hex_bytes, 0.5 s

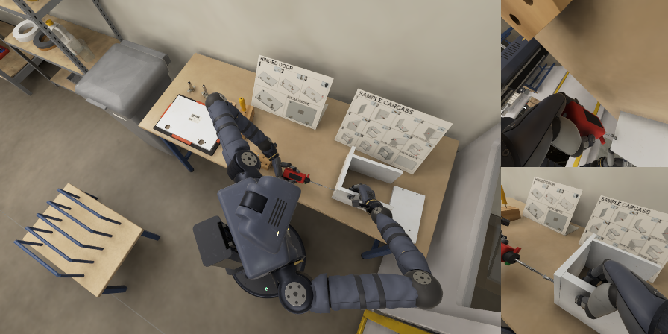R 329 1169 355, -37 91 19, 30 -7 95, 9, tips 17 33 124, 21 58 125, 3 56 125, -13 54 121, -28 53 109. L 91 1183 461, 91 1 -42, 33 -64 69, 35, tips 15 -23 124, 19 -73 126, 4 -73 126, -12 -65 122, -28 -67 109. Base. Camera 1282, -10 91 40, 99 11 0

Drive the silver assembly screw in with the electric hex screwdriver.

800800800800800800FFF80080080080080080080080080080080080080080080080480385481781B80BCAC800800800800800800800800800800800800800800800800800800
